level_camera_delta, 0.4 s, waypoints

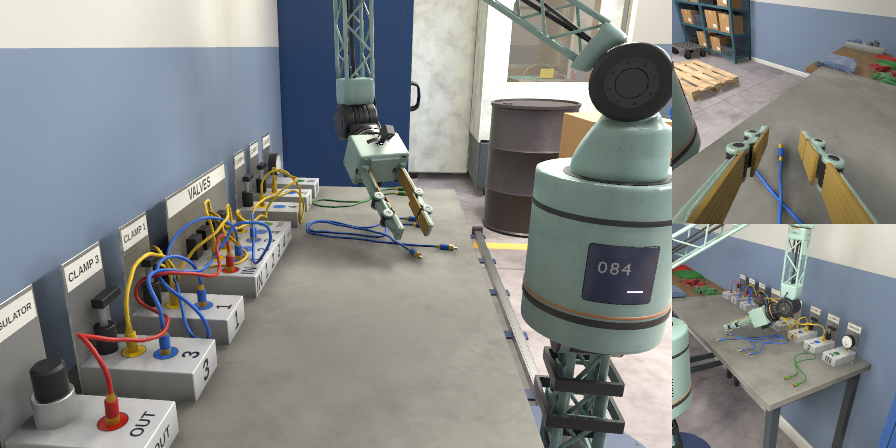R 145 336 1029, 29 50 -82, -94 0 -34, 52. Camera 1249, 0 31 95, 100 1 0

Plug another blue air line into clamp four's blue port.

R501537497501494500474
